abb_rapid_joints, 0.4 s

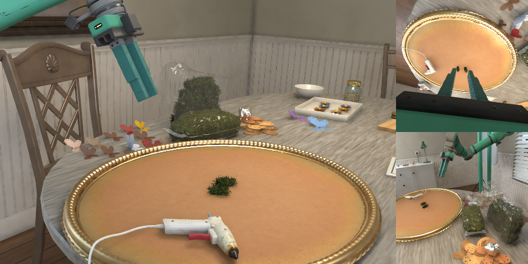R joints 111 62 -64 96 43 -94 39, 288 -700 962, 15 -45 -88, 95 31 0, 34. Camera -367 -1314 1143, 78 56 -28, 60 -80 4
MoveAbsJ [111.3,62.2,-64.2,96.2,43.1,-94.5,39.0], vmax, fine, tool0;
g_MoveTo 34.5;

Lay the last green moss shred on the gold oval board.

Stop;
